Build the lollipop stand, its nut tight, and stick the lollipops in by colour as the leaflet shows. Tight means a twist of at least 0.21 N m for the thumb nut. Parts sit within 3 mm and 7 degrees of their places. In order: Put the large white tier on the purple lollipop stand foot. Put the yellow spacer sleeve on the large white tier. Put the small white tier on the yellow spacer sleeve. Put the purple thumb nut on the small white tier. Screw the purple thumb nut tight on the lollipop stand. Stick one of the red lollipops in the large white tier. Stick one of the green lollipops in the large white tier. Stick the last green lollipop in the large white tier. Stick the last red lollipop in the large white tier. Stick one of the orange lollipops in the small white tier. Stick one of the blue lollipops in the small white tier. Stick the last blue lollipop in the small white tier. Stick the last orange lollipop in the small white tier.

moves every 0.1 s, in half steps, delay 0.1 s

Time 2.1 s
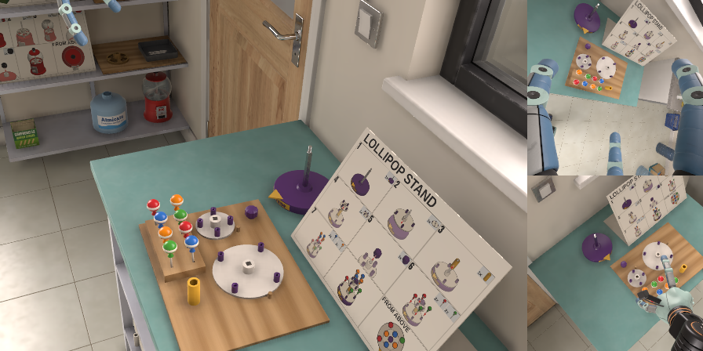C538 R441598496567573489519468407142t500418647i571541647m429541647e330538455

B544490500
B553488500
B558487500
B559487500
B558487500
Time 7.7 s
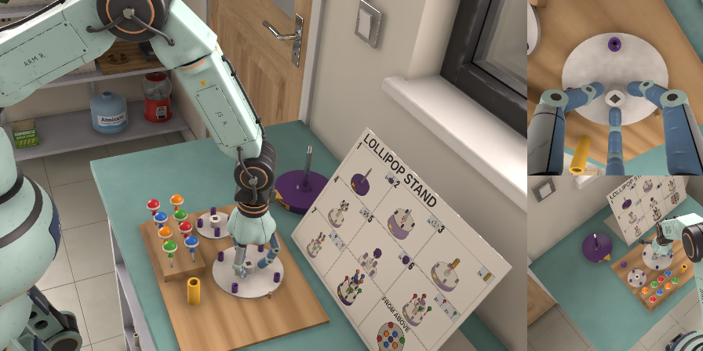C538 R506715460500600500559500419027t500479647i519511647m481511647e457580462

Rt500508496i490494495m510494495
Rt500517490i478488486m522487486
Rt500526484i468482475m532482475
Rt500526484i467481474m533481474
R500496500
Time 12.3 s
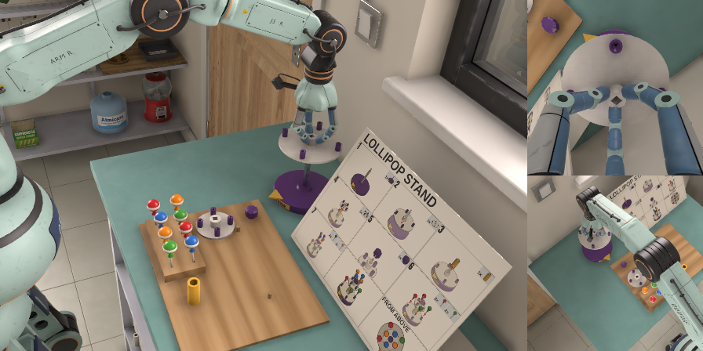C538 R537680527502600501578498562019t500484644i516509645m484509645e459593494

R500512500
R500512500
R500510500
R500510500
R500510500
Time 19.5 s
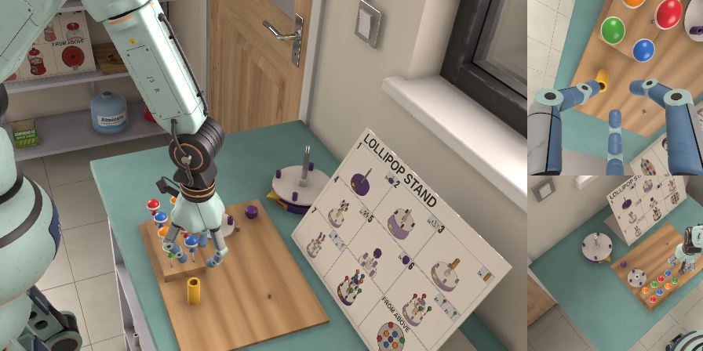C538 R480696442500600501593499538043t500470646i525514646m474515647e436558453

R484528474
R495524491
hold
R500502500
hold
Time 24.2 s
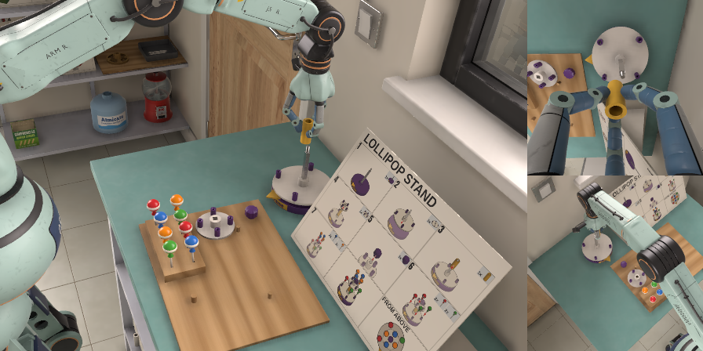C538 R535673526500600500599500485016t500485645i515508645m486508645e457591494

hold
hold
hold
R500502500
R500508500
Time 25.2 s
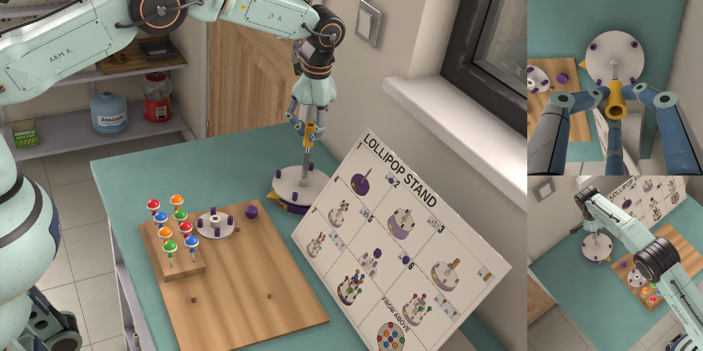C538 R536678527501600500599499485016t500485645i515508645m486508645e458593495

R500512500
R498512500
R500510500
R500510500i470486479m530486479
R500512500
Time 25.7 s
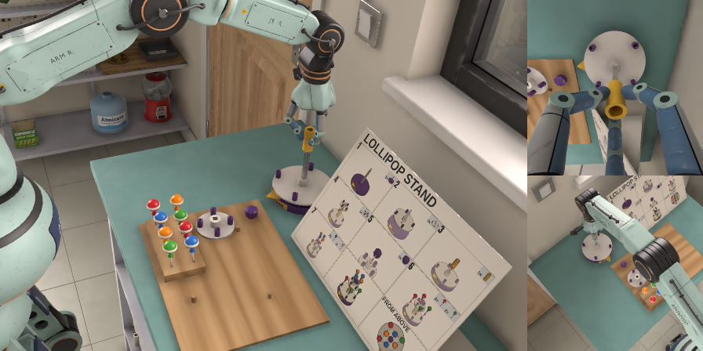C538 R536681527501600500599499485016t500485645i515508645m486508645e458594495

R500512500
R500510500
hold
hold
hold
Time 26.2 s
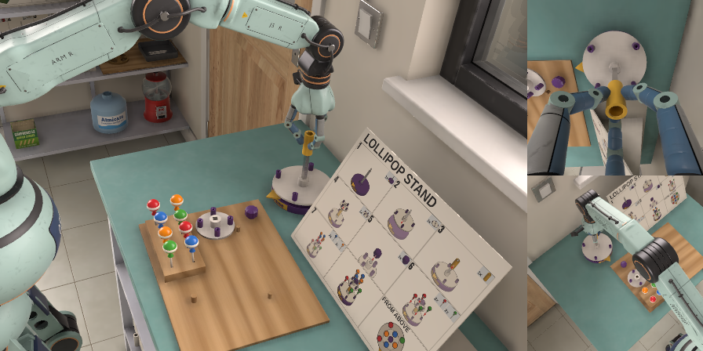C538 R536683527501600500599499485016t500485644i514509645m486508645e459594495

R500520500
R500542500
R500554500
R500554500
R500550500
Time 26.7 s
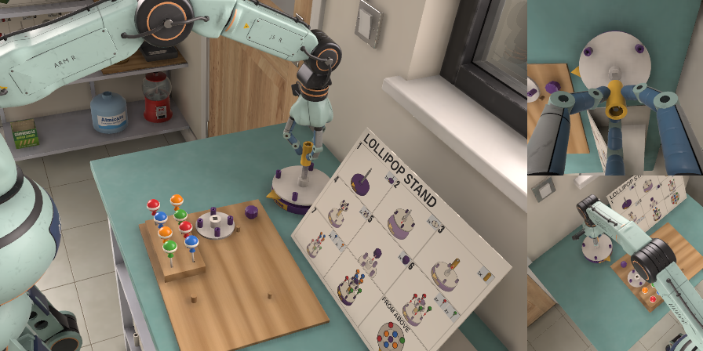C538 R536694527501600500599499485016t500485644i514509645m486508645e461599496

R500542500t500520489i470486478m531487478
R502532500
R500520500
R500510500
hold
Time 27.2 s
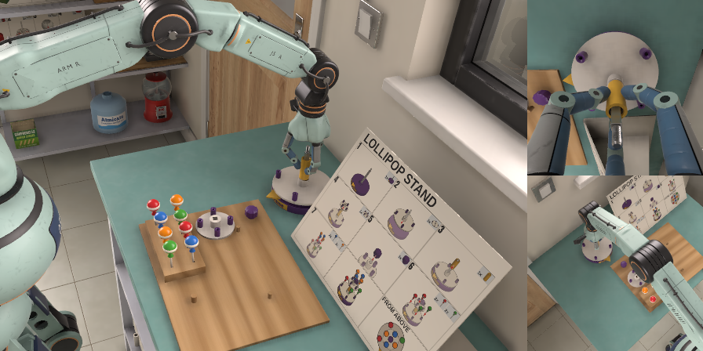C538 R536701527501600500599499485016t500485645i515509645m486509645e462604497

hold
Rt500515492i476489485m524489485
Rt500505498i491496496m509496496
Rt500499500i501500500m499500500
Rt500497500i502501500m498501500
Rt500497500i502501500m498501500
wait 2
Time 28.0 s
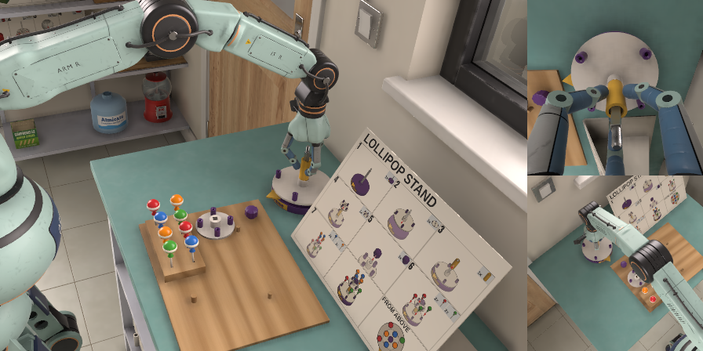C538 R536701527501600500599499485023t500481645i517510646m483510646e462603497

hold
R500498500t500498500i502501500m498501500
R500490500t500497501
R500478500t500496501i502501501m498502501
R500458500i502501501m498501501
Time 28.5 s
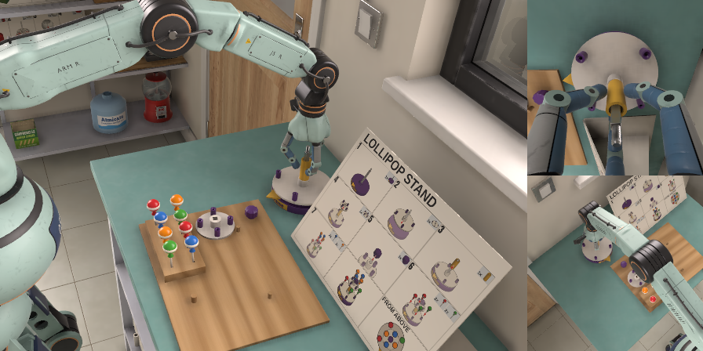C538 R536700527501600500599499485027t500479646i519511646m481511646e461602496

R500442500
R500436500
R498436498
R493436495
R480444487
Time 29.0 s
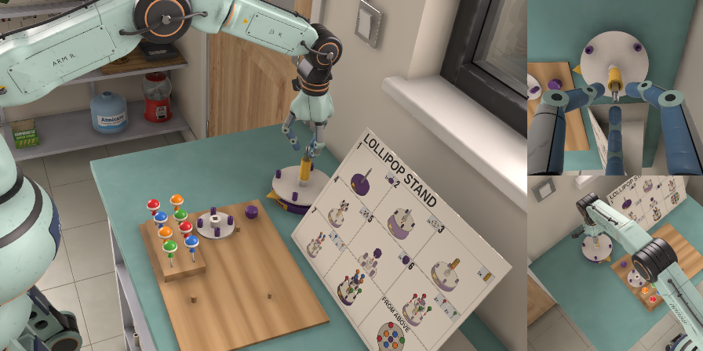C538 R536684527502600500599498485031t500477646i520512647m480512647e458593495

R450478467500498500500
R421512447500496502500
R403536436500494502500
R401548434500494502500
R401554434498494502500
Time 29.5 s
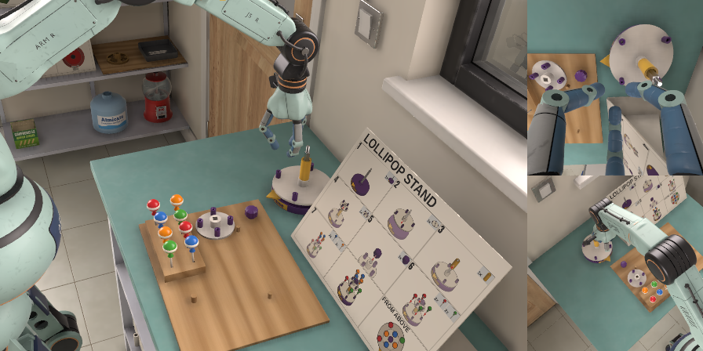C538 R518684515502600501599498489031t500477646i521512647m480512647e447572488

R401554436498494502500
R406550439498494502500
R415548444
R432544454500498502500
R448540465500498502500
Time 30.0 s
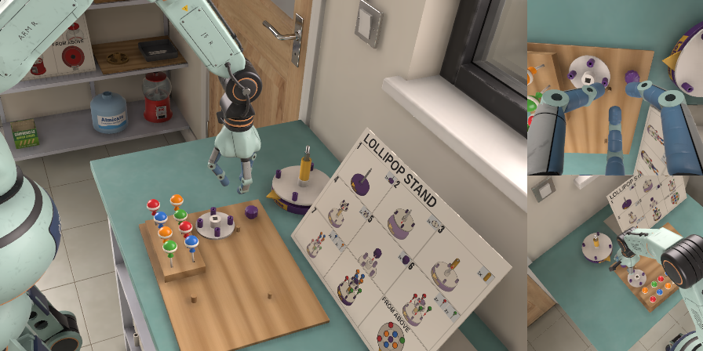C538 R493698499501600500600499493031t500476646i521512647m480512647e442565483

R469536480
R484532490
R495520497
hold
hold
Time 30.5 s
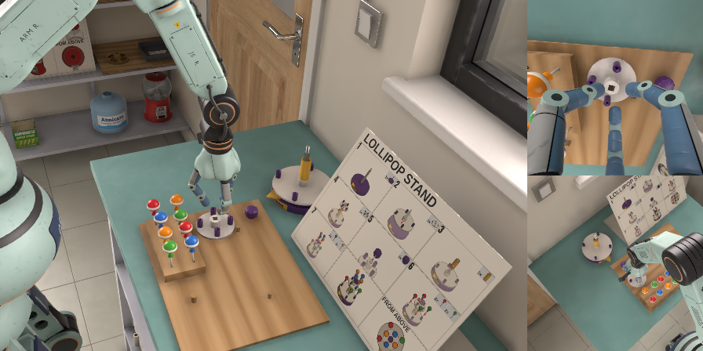C538 R486706495500600500600500494031t500476646i521512647m480512647e445567483

hold
R499514496
R499528494
R499534492
R499534494500498500500
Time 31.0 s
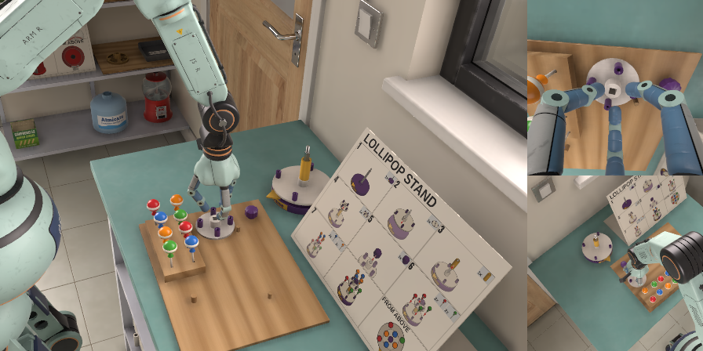C538 R486711494500600500600500494031t500476646i521512647m480512647e447571483

R500528498
R500522500
hold
R500504500
hold
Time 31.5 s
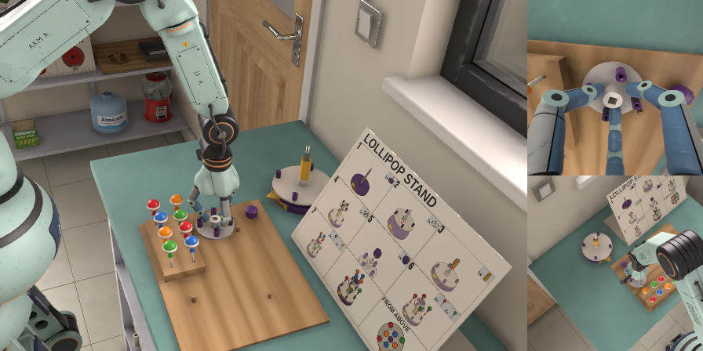C538 R486715493500600500600500495031t500477646i521512647m480512647e450574483

hold
Rt500504500i496498500m504498500
hold
Rt500504501i495498500m505498500
Rt500499500i495497500m500499500
Rt500504498i495497497m506496497
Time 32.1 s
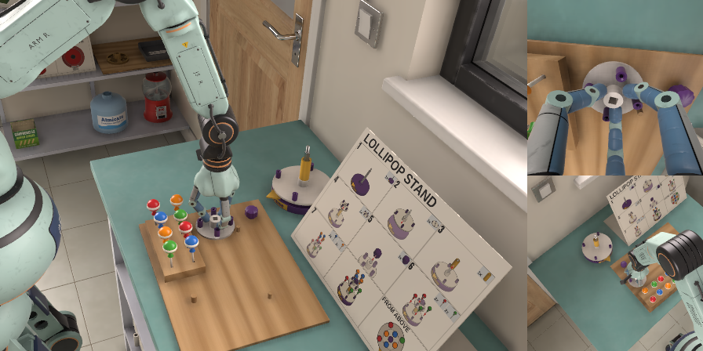C538 R486715493500600500600500495024t500479647i516509647m482511647e450574483

R500500500t500513494i485491491m517489490
Rt500521490i478487485m525485484
Rt500516492i483491489m520488488
R500498500i484491490
R500484500m518487488
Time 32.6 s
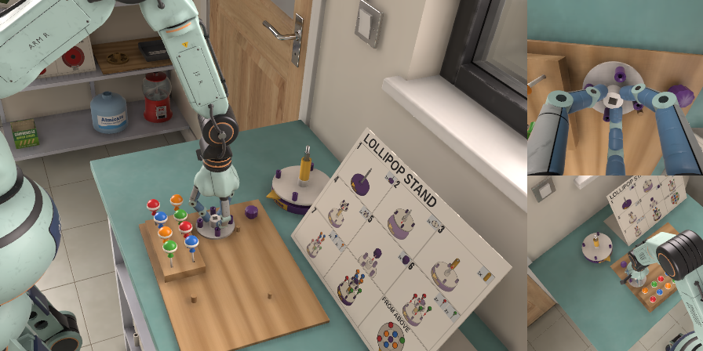C538 R486715493500600500600500495019t500481646i513508645m484510646e450574483

R500468500
R502448502
R507432505500498500500
R525422516500494500500
R545420532500492500500
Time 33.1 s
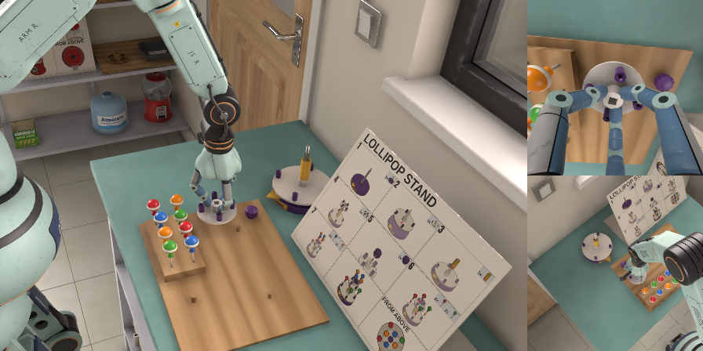C538 R489700495501600500600499497019t500481646i513507645m484510646e442565482

R568432548500490502500t500518491i482490488m521485486
R584448558498488502500t500516492i483491490m519486488
R590458561498488500500t500518491i482490489m521485486
R593460563500488500500t500516492i485492491m518486488
R591462563502488500500
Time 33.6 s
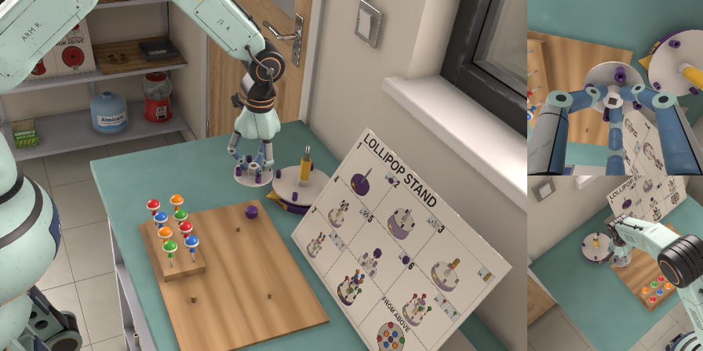C538 R511685510499600499600501508019t500481646i513507645m484510646e446570487

R588466561502488498500t500518491i482490489m521484486
R581470554502490498500t500520489i480489487m523483484
R570474550500492498500t500522487i477487484m526482481
R559480542500494498500i478487485
R550488533t500522488
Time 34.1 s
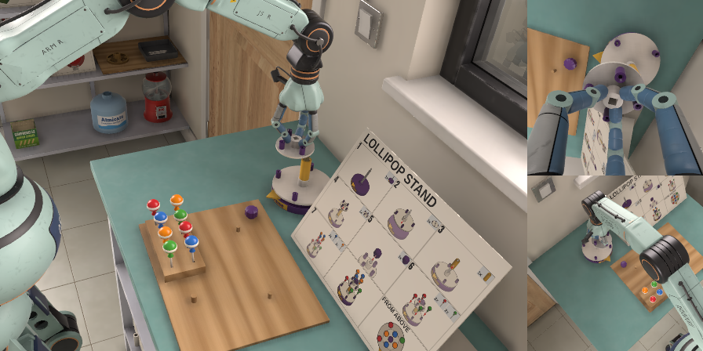C538 R532677524499600499599501516018t500482645i513507645m484510646e455587494

R534502521502498498500m526481481
R516514512t500519490i480489488m523482484
R507510505t500517491i483491490m520484486
Rt500515493i485492492m518485488
R500500500
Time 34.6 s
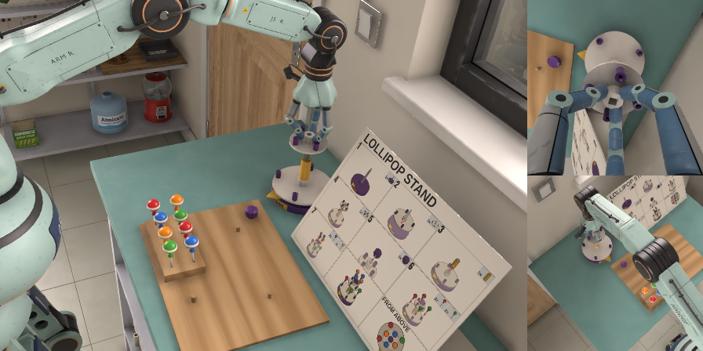C538 R537678528500600500598500517019t500481645i513508645m484510646e459594495

hold
hold
R500504500498500500500
R500510502494502501500
R500512502494502501500
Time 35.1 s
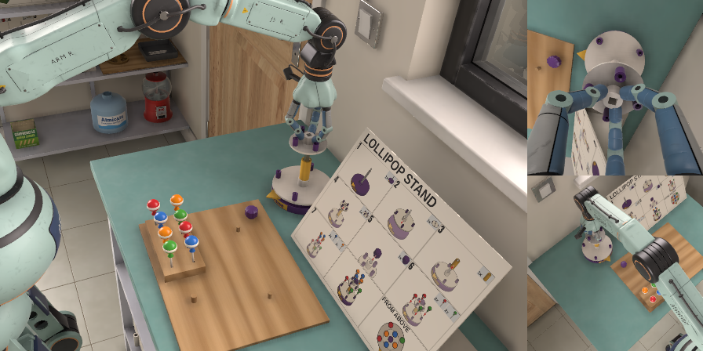C538 R537680528500600498599500517019t500481646i513507645m484510646e459595496

R500510502
R500510500
R500512500
R500512500
R500512500
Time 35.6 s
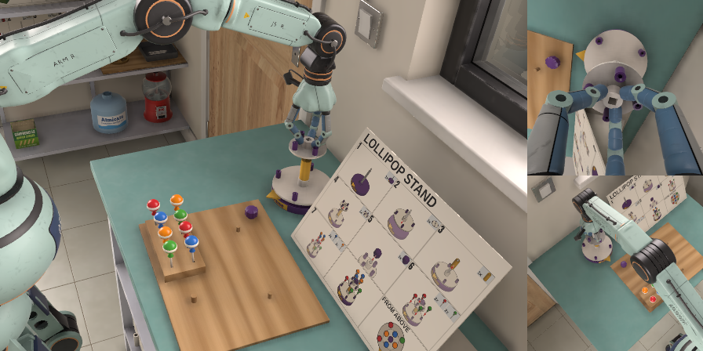C538 R537683528500600497599501516019t500481646i513507645m484510646e459597497

R500512500t500516492i486492492m518484488
R500510500
R500510500
R500510500
R500512500500496500500
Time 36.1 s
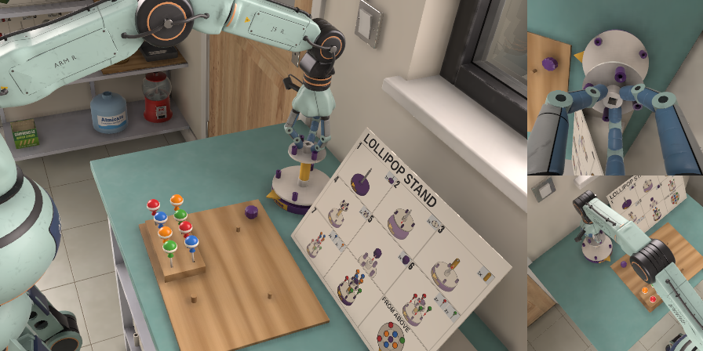C538 R537686528500600497599501516019t500481646i513507645m484510646e460599497

R500512500500494500500
R498512500500496500500
R498510500500498500500
R500510500t500517491m519484487
R500512500t500519490i483490490m521482485
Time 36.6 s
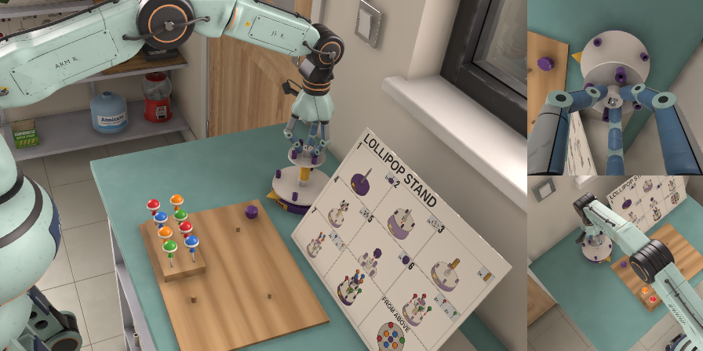C538 R537689528500600497598501520019t500481646i513507645m484510646e460600497

R500512500t500517492i487493493m518484488
R500512500
R500510500
R500500500t500518491i486492492m519483487
Rt500519490i484491491m521483485
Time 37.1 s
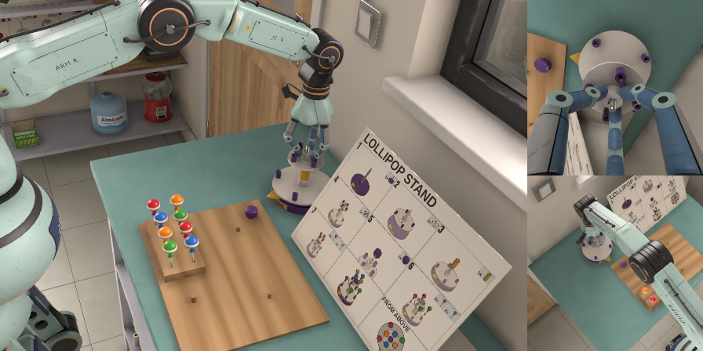C538 R537691528500600497598501520019t500481646i513508645m484510646e461601497

hold
Ri485491491
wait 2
Rt500516492i487492493m519486488
R498500500t500507497i494497497m508493496
Rt500499500i501500500m499500500
Rt500497500i502501500m498501500
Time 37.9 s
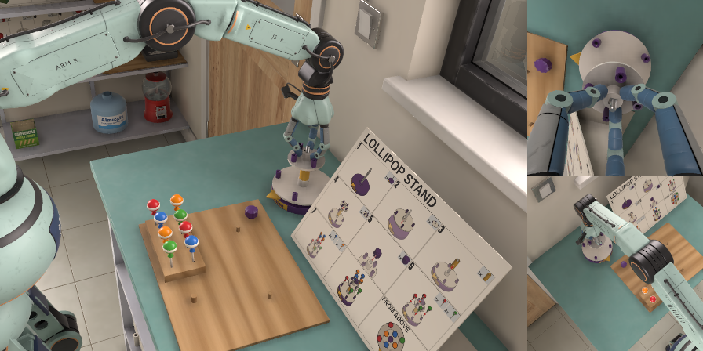C538 R537691528500600497598501520021t500480646i513508645m483510647e461601497

hold
hold
Rt500501500
R500492500
R500480500
R500472500
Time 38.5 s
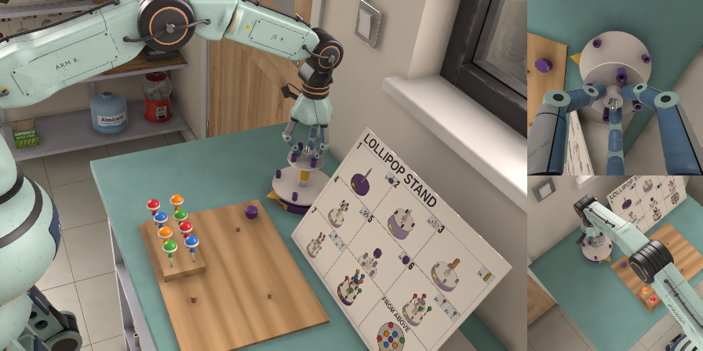C538 R536689528500600497598501520024t500479646i515509645m481511646e460600497

R500470498500498500500i502501500
R488474490500490500500t500499501i503502501m499500500
R474482478500478502500t500498501i504502501
R463496471500464502500
R459508468500452502500
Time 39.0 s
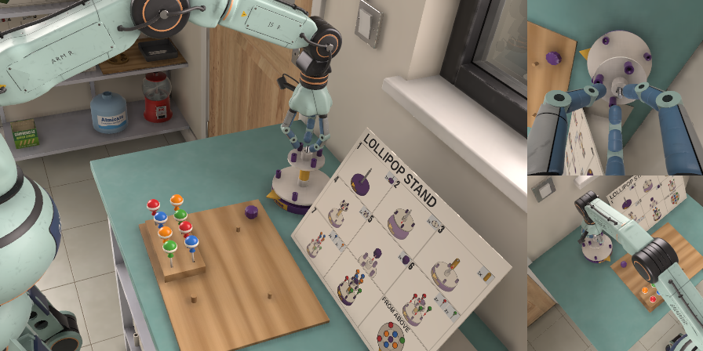C538 R533683525500600497595501531027t500478647i518511646m481511646e457589495

R463514467500448500500
R465516471500446500500i501501500
R468516475500446502500
R470516476500446502500
R470516476500446502500
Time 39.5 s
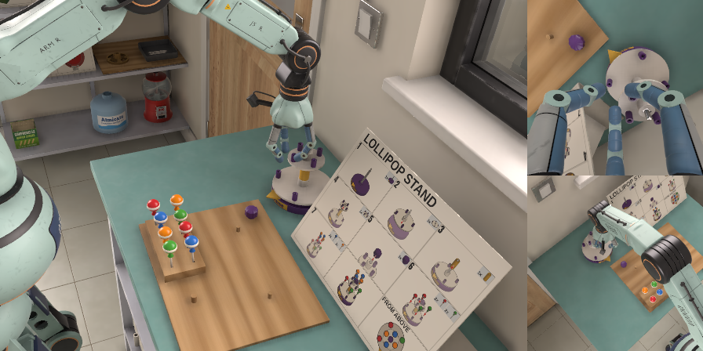C538 R523687517501600498568501573029t500477647i520512646m480511646e452580491

R472514476500448502500
R472514476500448502500
R472516476500446502500
R472518478500446502500
R470520478500446502500
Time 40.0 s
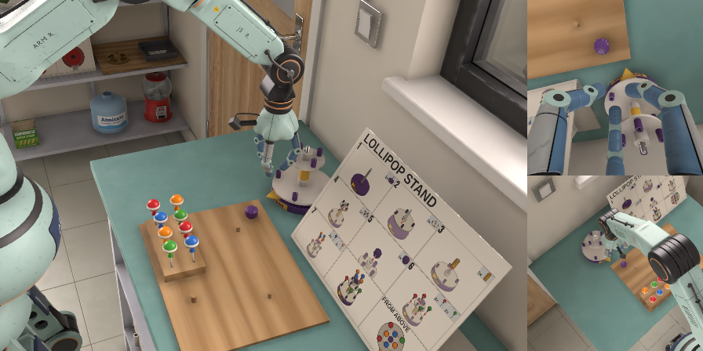C538 R515692510501600499523501597029t500477647i520512646m480511646e450575488

R470524476500446500500
R470528476502448500500
R477538479500450502500
R483546484500452502500
R489546492500466502500
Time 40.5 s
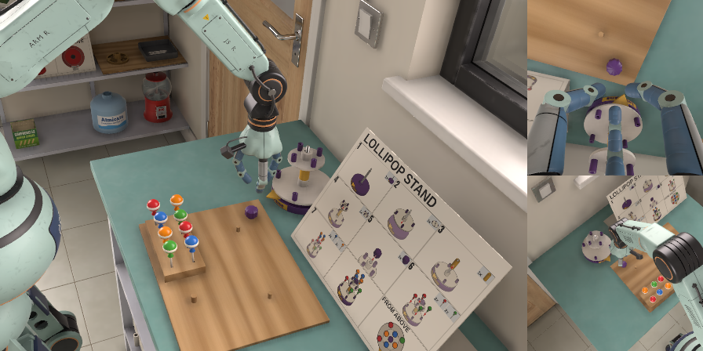C538 R507700505500600500474500597029t500477647i520512646m480511646e450575486

R496536499500484500500
R498522500
R500508500
hold
hold
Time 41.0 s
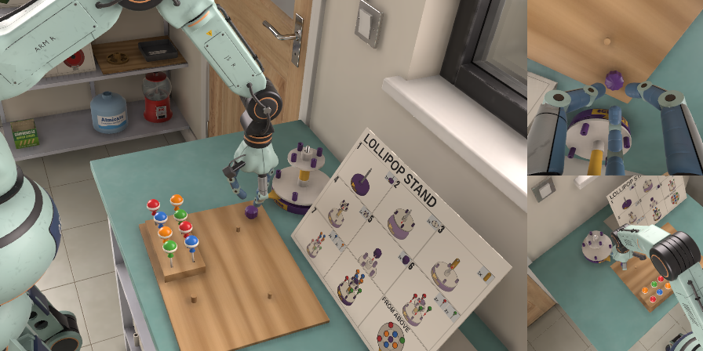C538 R507707504500600500463500593029t500477647i520512646m480511646e452578487

R498508498t500496500i503502500m497502500
R495520497t500493500i506503500m494504500
R497532494
R497540494
R498536498
